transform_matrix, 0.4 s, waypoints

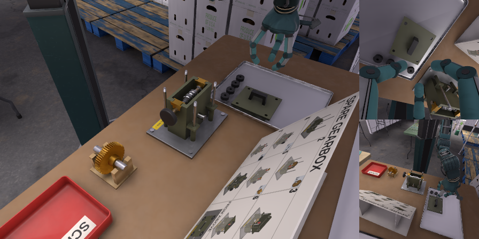R 510 -307 176, -10 -9 -99, -72 -68 14, 48, tips 0 -33 153, 28 16 152, -28 16 152. Base. Camera 120 -893 571, 14 69 -70, 98 -19 1
matrix: 0.688 -0.718 -0.103 0.510 -0.725 -0.683 -0.090 -0.307 -0.006 0.137 -0.991 0.176; gripper: 0.048; thumb: 0.000 -0.033 0.153; index: 0.028 0.016 0.152; middle: -0.028 0.016 0.152
base: 0.000 0.000 0.000

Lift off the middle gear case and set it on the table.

matrix: 0.688 -0.718 -0.103 0.510 -0.725 -0.682 -0.090 -0.307 -0.006 0.137 -0.991 0.177; gripper: 0.051; thumb: 0.000 -0.067 0.153; index: 0.013 0.008 0.154; middle: -0.013 0.007 0.154
